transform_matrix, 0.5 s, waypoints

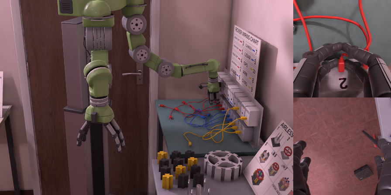R 296 -618 297, 0 0 -100, 100 7 0, 126, tips 18 -74 147, 18 74 147, -18 74 147, -18 -74 147. L 476 532 46, 5 18 -98, -43 89 14, 0, tips 18 4 145, 18 -5 145, -18 -12 146, -18 10 146. Base. Camera 847 -1629 918, -33 87 -37, 93 36 1
right matrix: -0.071 0.998 -0.001 0.296 0.997 0.071 0.003 -0.618 0.003 -0.001 -1.000 0.297; gripper: 0.126; thumb: 0.018 -0.074 0.147; index: 0.018 0.074 0.147; middle: -0.018 0.074 0.147; ring: -0.018 -0.074 0.147
left matrix: -0.903 -0.427 0.050 0.476 -0.413 0.893 0.179 0.532 -0.121 0.141 -0.983 0.046; gripper: 0.000; thumb: 0.018 0.004 0.145; index: 0.018 -0.005 0.145; middle: -0.018 -0.012 0.146; ring: -0.018 0.010 0.146
base: 0.000 0.000 0.000

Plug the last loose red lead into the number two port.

right matrix: -0.070 0.998 -0.005 0.297 0.998 0.070 -0.001 -0.617 -0.001 -0.005 -1.000 0.297
left matrix: -0.903 -0.428 0.046 0.483 -0.414 0.893 0.177 0.535 -0.117 0.141 -0.983 0.050; thumb: 0.018 -0.020 0.129; index: 0.018 0.032 0.117; middle: -0.018 0.028 0.118; ring: -0.018 -0.030 0.117
